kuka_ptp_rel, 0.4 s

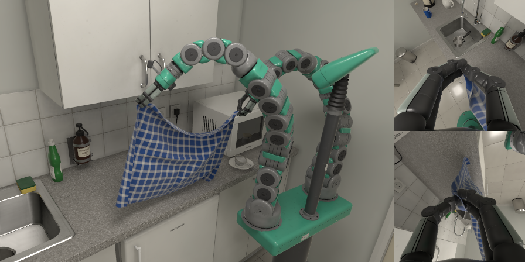R joints -90 -4 14 19 -45 29 -92, 312 184 383, 30 40 -87, -95 18 -24, 0, tips 0 -5 146, 12 4 148, -12 5 148. L joints 34 -1 11 13 -41 29 93, 238 715 529, 26 67 -70, 87 -47 -12, 0, tips 0 13 144, 12 6 144, -12 0 146. Camera -706 1106 870, 76 -51 -40, -54 -84 5

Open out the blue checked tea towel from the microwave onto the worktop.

R: PTP_REL {A1 -8.50, A2 -0.37, A3 -1.84, A4 -1.94, A5 2.02, A6 4.34, A7 -6.98}
L: PTP_REL {A1 4.51, A2 1.58, A3 2.72, A4 -1.74, A5 1.37, A6 3.34, A7 15.39}
